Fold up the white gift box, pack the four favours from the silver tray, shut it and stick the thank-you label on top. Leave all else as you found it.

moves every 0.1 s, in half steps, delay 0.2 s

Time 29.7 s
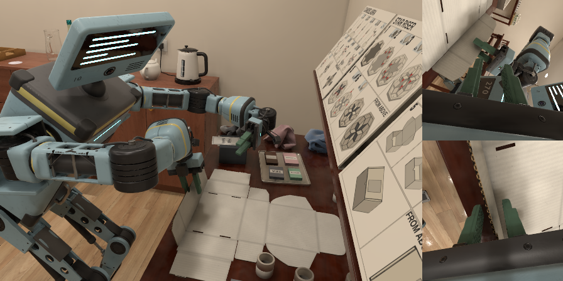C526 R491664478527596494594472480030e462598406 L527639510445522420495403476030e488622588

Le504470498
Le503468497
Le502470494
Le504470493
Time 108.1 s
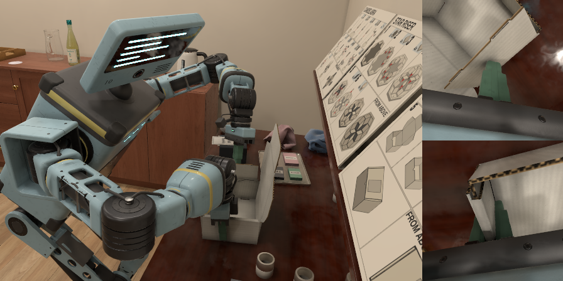C526 R514671436510599499510500599009e466609372 L525642485496595470459526587000e508584577

L497504487506526492500
L495504491506526492500
L495504493507524495500
L494506495508522496500
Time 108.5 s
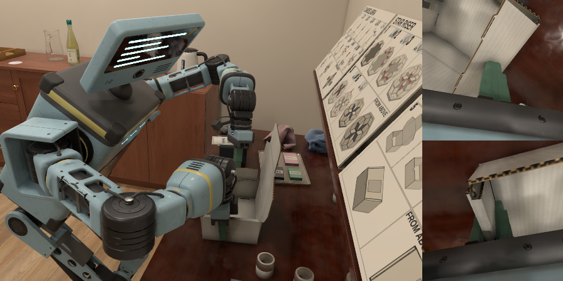C526 R514671436510599500510499600009e466610372 L525643483497597476480523595000e509584572

L495506496507520495500e501494483
L495506496507520495500
L495506496507520495500
L495506496505518497500
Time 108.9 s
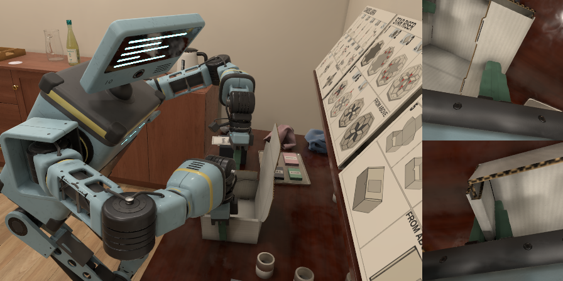C526 R514671436510599499510500600009e466609372 L524643482498598481497519598000e510583568

L495504496505516497500
L497504497504510498500
hold
hold
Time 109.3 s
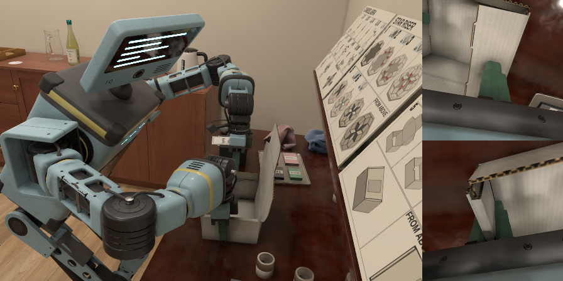C526 R514671436510599499510500600009e466609372 L523644481499599486510514598000e510583565

L499504504502500501540
L499508510504500501540
L501510511506500499540
L501508511506500499540
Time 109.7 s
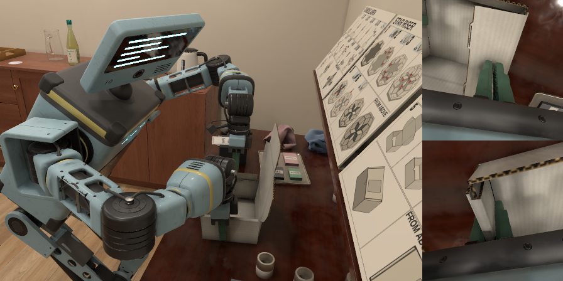C526 R514671436510599499510500600009e466610372 L523644481499599487511513599005e510583564

L501508511506500499531
L501510511506500499500
L503514505508500499500
L502518501511500499500
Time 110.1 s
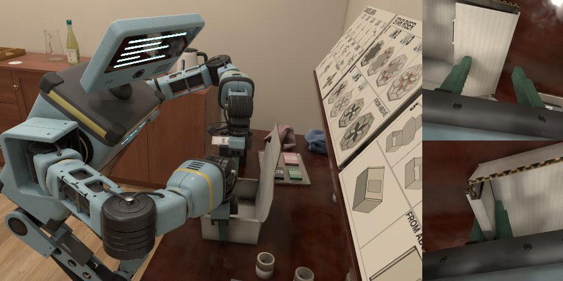C526 R514671436510599499511500599009e466610372 L523646484499600491511509599064e510583564

L503520497510500498500
L501520496508500499500
L501522498e500500484
L502524501503500500500
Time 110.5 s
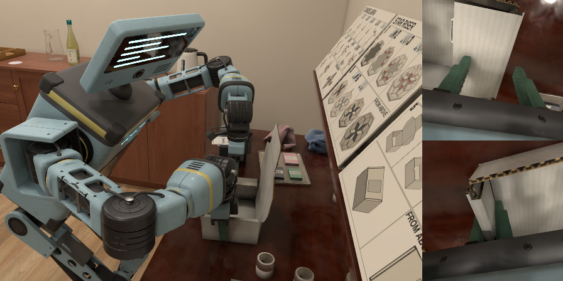C526 R514671436510599499511500599009e466609372 L524649484500600497511503599064e511583561

L502524504
L502524501
L500526500
L500528497
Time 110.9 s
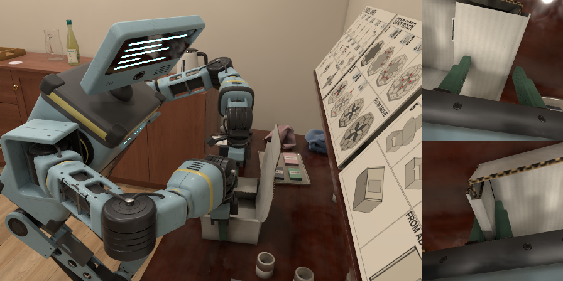C526 R514671436510599499511500599009e466610372 L524654484500600499511501599065e511584559

L500528497
L501528498
L502528501
L500524503
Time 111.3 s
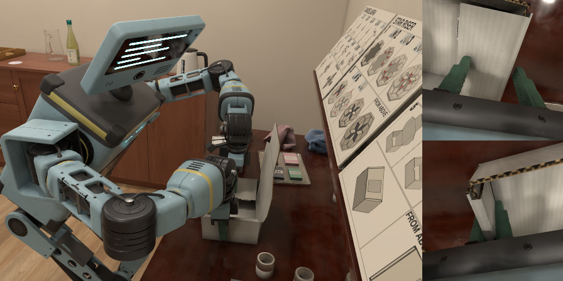C526 R514671436510599499511500599009e466610372 L524660484500600499511501599064e512587558

L500522503
L501522506
L501520508
L502518510
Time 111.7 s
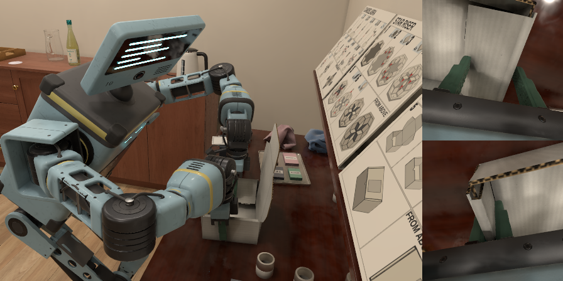C526 R514671436510599499511500599009e466610372 L524664484500600499511501599064e513590558

L502514510
L501514508
L499514507
L501514506
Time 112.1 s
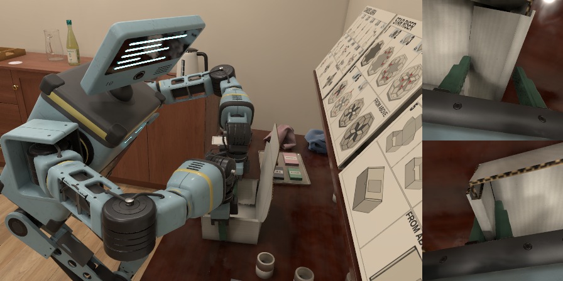C526 R514671436510599499511500599009e466610372 L524667486500600499511501599065e513591560

hold
L502504501
hold
hold
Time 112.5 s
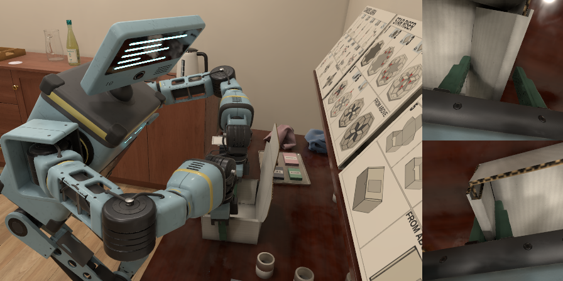C526 R514671436510599499511500599009e466610372 L524670487500600499511501599065e513593560

L501502498500500500460
L500504497500500500460
L501504498502500501460
L500502503503500500460
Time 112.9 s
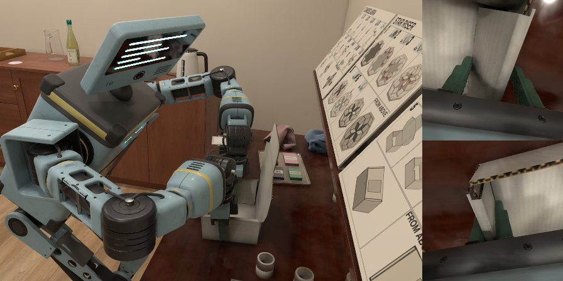C526 R514671436510599499511500599009e466610372 L524670487500600499511501599052e514593560

L501500506501500498470
L499502510
L499504502500500500500
hold
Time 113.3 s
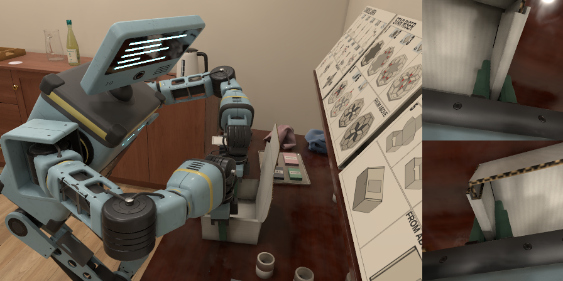C526 R514671435510599499511500599009e466610372 L524670488500600500511500599009e514593561

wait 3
R502500501500500497509 L500502500500500497509
R502500501499500494500 L500500500499500494500
R504500501499500492500 L503500500499500489500
R506500499499500489500 L504502498498500483500e496480499
R507500498497500485500 L507504498497502479500
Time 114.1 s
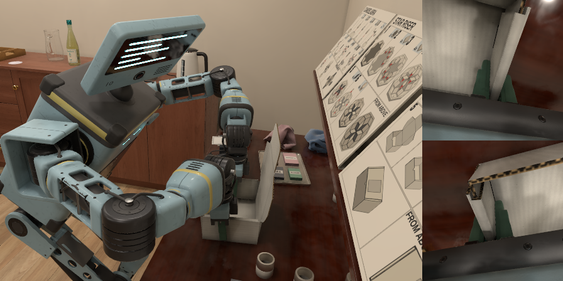C526 R514671436511599499511500599009e466610372 L524670488501600500511500599009e513592561

R507498498498500483500 L507502498498502477500
R507500498500500482500 L506502499498500477500
R508500499498500480500 L506502499496500476500
R507500498497502482500 L506502499498502475500
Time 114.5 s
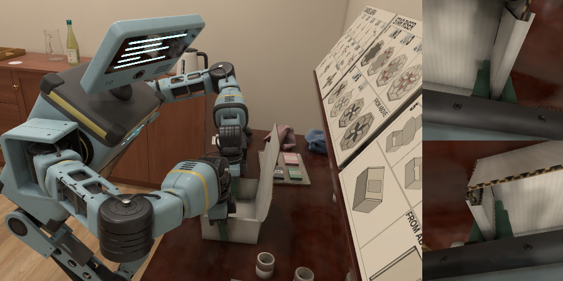C526 R515671435520598498510500599009e465610371 L525670488513599498511500599010e513589561

R507500498498502483500 L507500498498502475500
R507500498498500483500 L506500499498500477509
R507500501499500486500 L503502500497500482500
R504500501498502490500 L503502500499502486500
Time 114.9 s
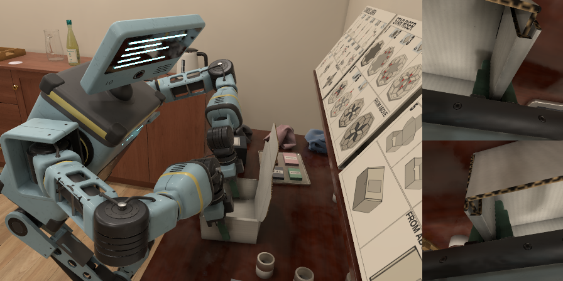C526 R517670435534594497510499599010e463611369 L527670487532595497510500599010e512587560

R503502500499502492500 L503502500499502492500
R503506500 L501506498
R503510500 L501510498500500497500
R503512500 L501512498
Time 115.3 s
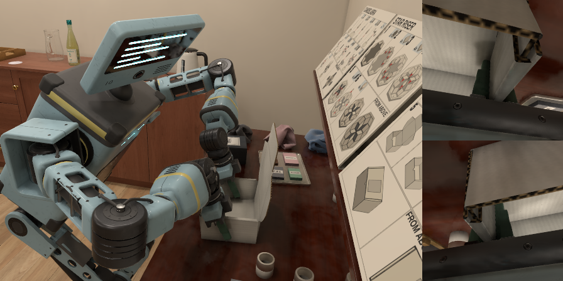C526 R517670435540592496510500599010e462611369 L528670487541591496511500599010e512586559

R503516500 L501514498
R503518500 L503516500
R503520500 L503518500
hold
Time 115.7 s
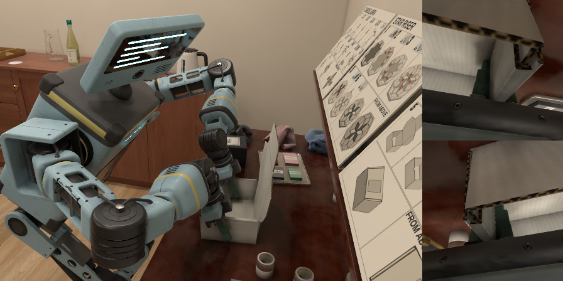C526 R518670435541591496510499599010e462611369 L528670487542591496510500599010e512586558

hold
hold
R501518498498500496540 L503514500500502500540
R501516498498500496540 L503510500500502500540
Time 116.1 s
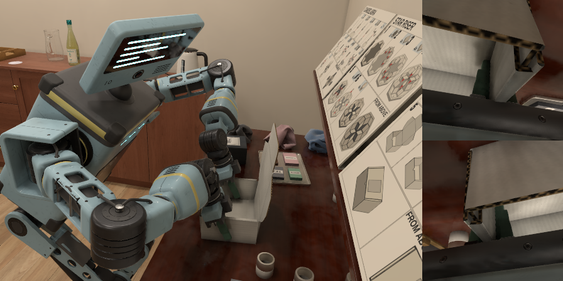C526 R518670435541591496510499599009e462611369 L528671487542591496510500599010e512587558

R503508500500500497540 L504504501501500498538
R503500500 L504498501
R504490498 L504492498500500497500
R504486498 L504488498
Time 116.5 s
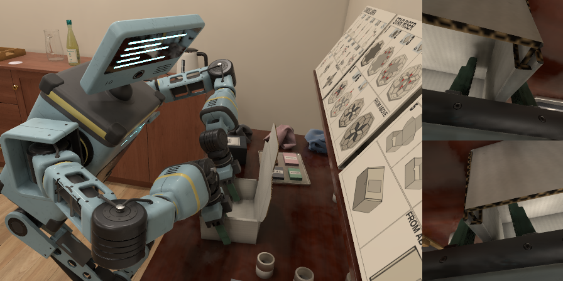C526 R517670435540592497510499599045e463611369 L528671487541591495511500599047e512587559

R503486500 L503488500e496486499
R500488500 L500488500
hold
hold
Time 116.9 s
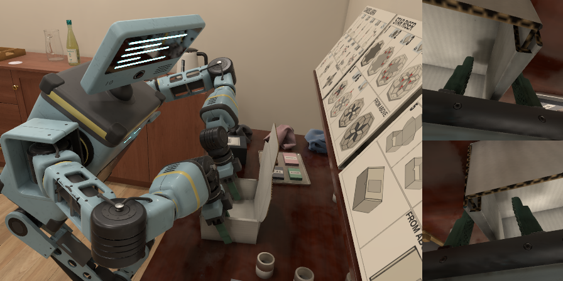C526 R518668435542591496510499599056e462610368 L528669487542591495510500599056e512585559

hold
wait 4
R496490499499500502500 L494486501500500503508
R490478499 L489474501
R489472501500500503500 L487468503501500506500
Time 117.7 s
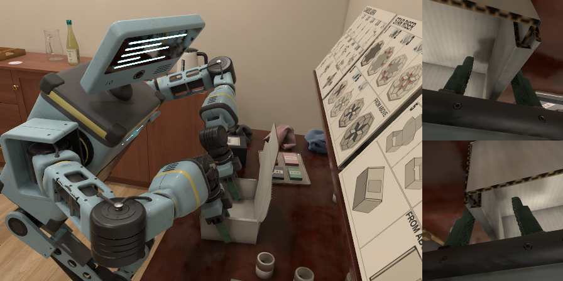C526 R518667435542591496510499599056e462610368 L528668487542591495511500599056e511584559

R489472501 L487468503502500507500
R492470501500500503500e497476500 L487466503501500506500
R492470501500500503500 L485464503501498506500
R490468499502502504500 L485464506499496507500
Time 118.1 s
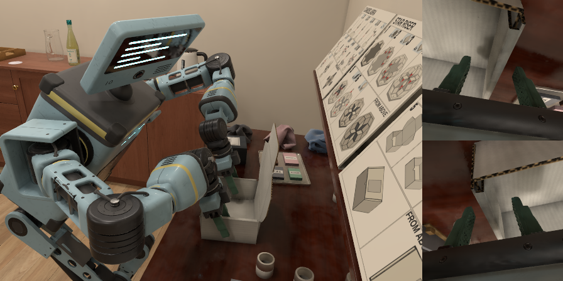C526 R516662435540591496510500599056e462607368 L526662488538592496511500599064e510581561

R488470498502504507500 L488466505499494510500
R491466495502506507500 L491466508498490512500
R493466489504510508500 L494468513497484513500
R495464481505516509500 L496468517496480515500
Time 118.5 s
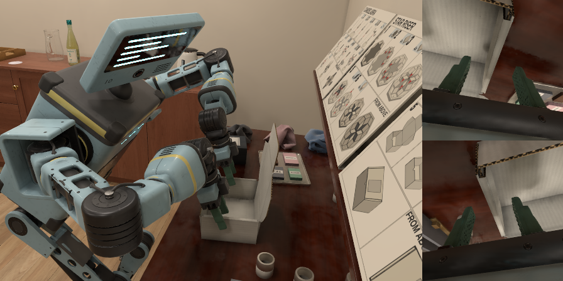C526 R514655435537593496512499599056e461603368 L523654488534594496508501600064e508577563

R498462475507520511500 L499470520496476517500e495506527
R502466470508522512500e486484491 L503476528497474516500e501520533
R506470468509526511500 L507484535497472513500
R509474471508528509500 L514488543497468513500
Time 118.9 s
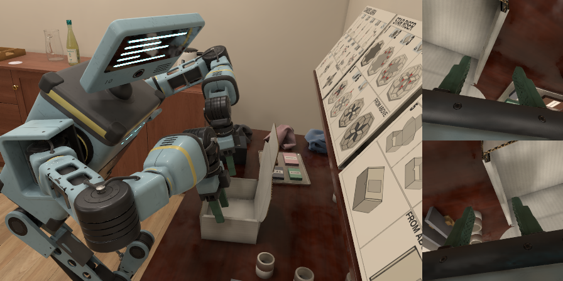C526 R512647431531595496522497597056e459600366 L522647492524597498493504600064e507576568

R509484471507530511500 L516494550497466513500
R512486471506530508500 L519496552498466512500
R513488469505532507500 L519496552498466512500
R513486469505534507500 L519494552497466513500
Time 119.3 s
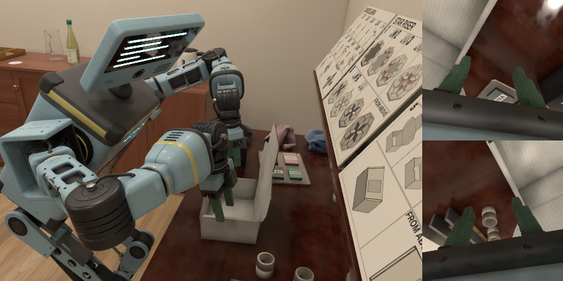C526 R514642425522597497542493590056e457597365 L524644501514599500470505595064e506579577

R513486469506534508500 L522494552498464512500
R512486471506532508500 L527500549498464512500e488504529
R514488470506532508500 L532504545499464510500
R513488472505532507500 L540506539501464506500
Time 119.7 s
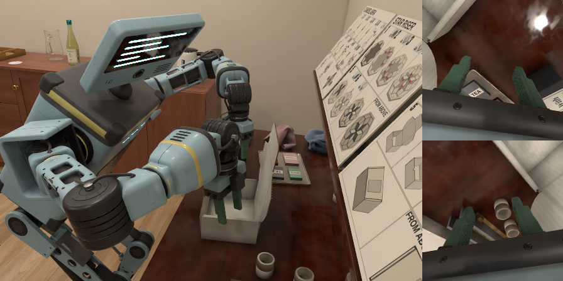C526 R516639419516599497563492577056e456597365 L528643512505600500447503585064e504582586

R515488473505532507500 L546510533500464503500
R513486475505532507500e502490504 L550510524500464500500
R512486476505532509500 L554508519500464500500
R517488480504530508500 L553508518500466500500
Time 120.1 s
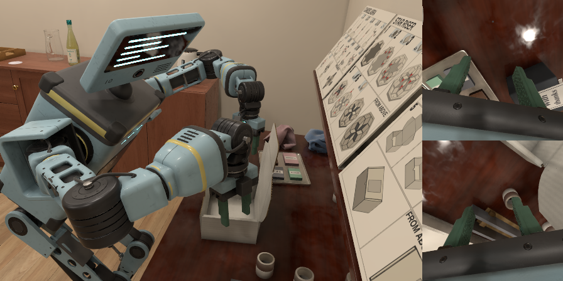C526 R519636412510599498580493560056e456596365 L536644521500600500426500567064e502583590

R523490488502528507500 L550508518500468500500e505500491
R526492493502528507500 L547510519501468498500
R527490496501528506500 L547510516500470497500
R524492496499526507500 L542512515498474499500
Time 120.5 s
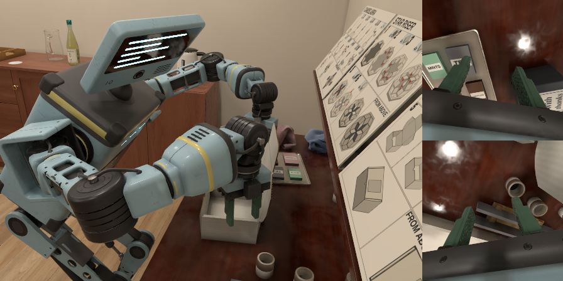C526 R523633408504600499592497540056e458594367 L548646525499600500411499546064e504585588

R525492498499524507500 L537514512500478500500
R525494498501522506500 L530518507500482500500
R525494498499522504500 L529520503501486498500
R523494498499522504500 L526520501501490498500
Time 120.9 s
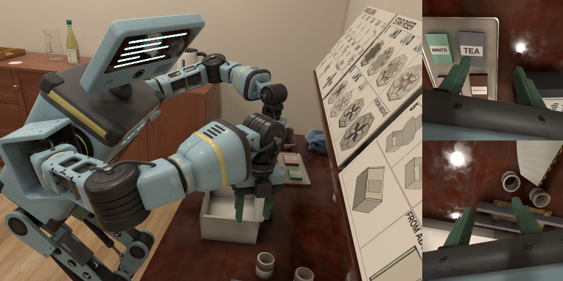C526 R529631408498600499598502521056e464593372 L557649528500600500404500527064e505587586

R521492500501520506500 L523520498500492500500
R521492500501520506500 L520520498500492500500
R521492500499520504500 L520520498500492500500
R520494498499518504500 L518522497500494500500
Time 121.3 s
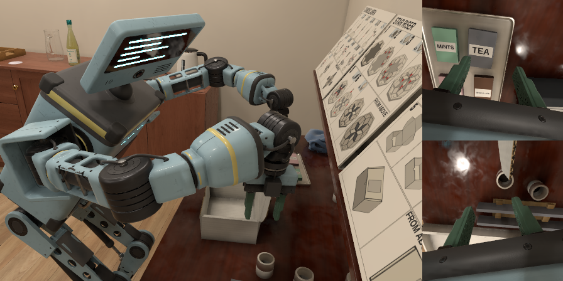C526 R533630407495600500600505507056e468592378 L562652529500600500402500520064e508589582

R520496498499516504500e515490526 L518520497498494499500
R511500499500510503500 L511512499
hold
R500500500 L500500500501500498500
